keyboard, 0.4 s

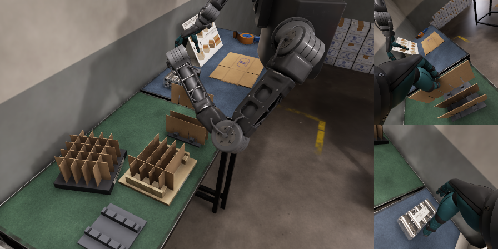R 27 631 1393, 0 100 0, -100 0 3, 96, tips 15 -12 123, 21 106 124, 4 106 125, -13 107 122. L 43 636 996, -1 100 1, -45 0 -89, 0, tips 15 -41 124, 24 -53 125, 6 -53 125, -10 -41 57. Camera 1678, 2 64 77, 100 -3 0

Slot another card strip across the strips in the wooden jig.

L> a43 r3 s84 i1 ring 0 -1 -2
